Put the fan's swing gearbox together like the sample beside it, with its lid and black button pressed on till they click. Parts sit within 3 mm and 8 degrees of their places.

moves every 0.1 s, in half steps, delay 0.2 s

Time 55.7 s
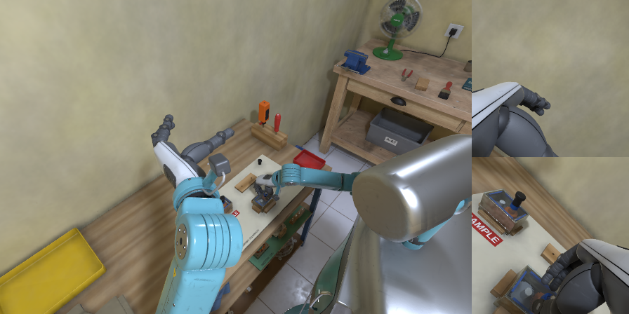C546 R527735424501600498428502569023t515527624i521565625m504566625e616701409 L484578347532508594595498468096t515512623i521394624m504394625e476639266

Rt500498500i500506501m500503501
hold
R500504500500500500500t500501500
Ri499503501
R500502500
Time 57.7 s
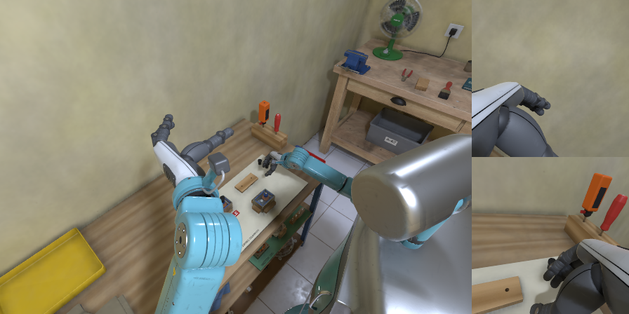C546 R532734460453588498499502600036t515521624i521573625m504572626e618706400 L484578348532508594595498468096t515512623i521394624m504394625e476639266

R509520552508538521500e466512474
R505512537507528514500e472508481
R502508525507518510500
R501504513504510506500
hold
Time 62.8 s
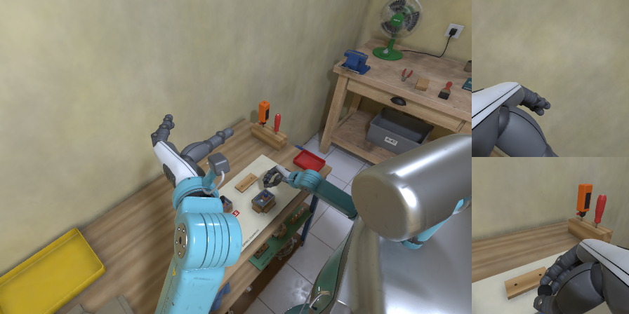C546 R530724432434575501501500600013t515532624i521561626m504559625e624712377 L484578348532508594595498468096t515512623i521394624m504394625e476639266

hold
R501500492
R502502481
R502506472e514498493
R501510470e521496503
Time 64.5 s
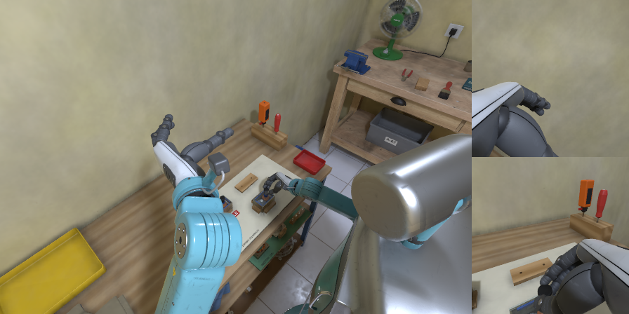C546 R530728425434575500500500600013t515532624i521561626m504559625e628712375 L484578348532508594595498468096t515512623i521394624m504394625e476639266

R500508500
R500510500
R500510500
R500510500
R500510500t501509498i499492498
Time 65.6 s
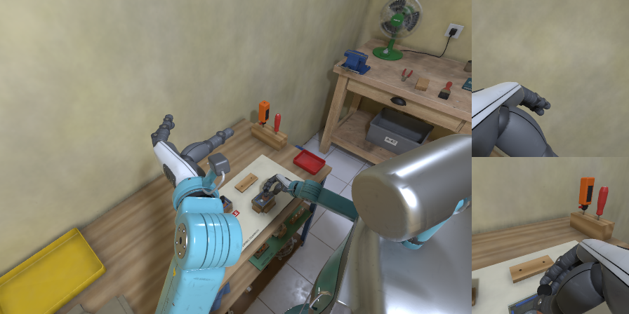C546 R530731426434575501500499600013t516532625i521561626m504559625e628712374 L484578348532508594595498468096t515512623i521394624m504394625e476639266

R500490500t500498500i500502500m500502500
R500480500t500497500i500503500m500503500
R503462499t500492500i500508500m500509500
R509446500t500489500i500512500m500514500e501498518
R533436500i500509499m500511500e520492520
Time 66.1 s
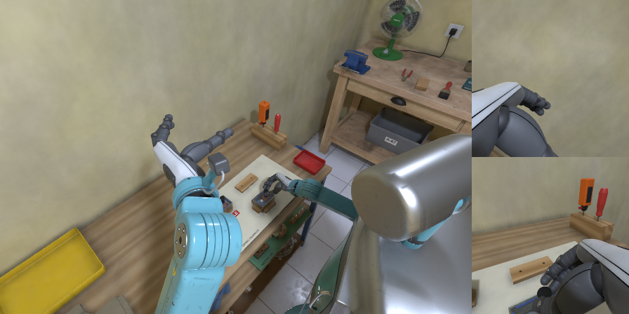C546 R530729426434575500500500600018t516529625i521564626m504562625e628712375 L484578348532508594595498468096t515512623i521394624m504394625e476639266

R559436500e543484517
R568452500t499498500
R559472500
R539488500
R520496500
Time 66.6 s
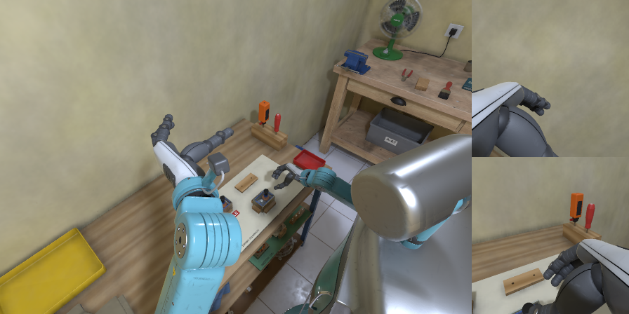C546 R540714425434575500500500600042t516518625i522575625m504575625e635709378 L484578348532508594595498468096t515512623i521394624m504394625e476639266

R508500501
hold
hold
hold
hold
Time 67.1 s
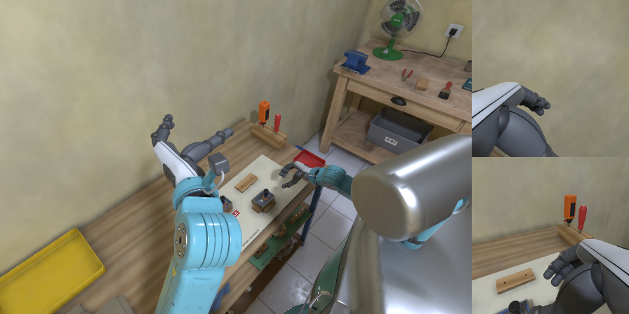C546 R546712426434575500500500600042t515518625i522575625m504575625e641707377 L484578348532508594595498468096t515512623i521394624m504394625e476639266

hold
hold
hold
hold
hold
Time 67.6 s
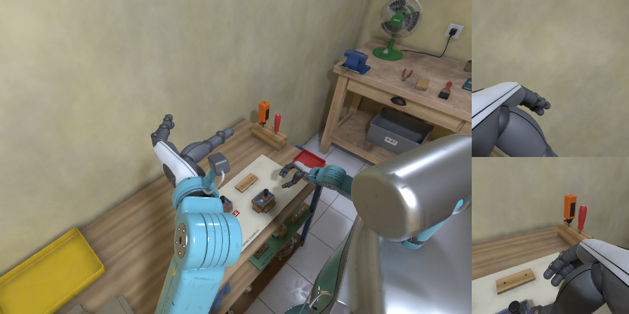C546 R546712426434575500500500600042t515518625i522575625m504575625e641707377 L484578348532508594595498468096t515512623i521394624m504394625e476639266

hold
hold
hold
hold
hold
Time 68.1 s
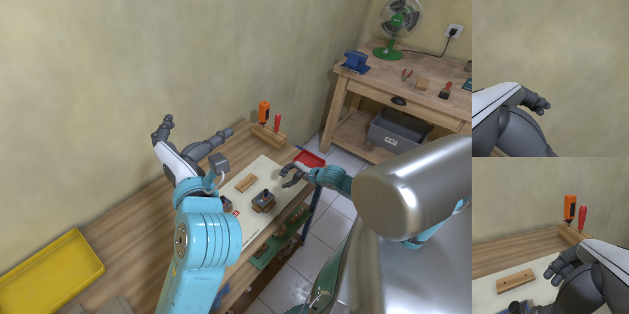C546 R546712426434575500500500600042t515518625i522575625m504575625e641707377 L484578348532508594595498468096t515512623i521394624m504394625e476639266

done
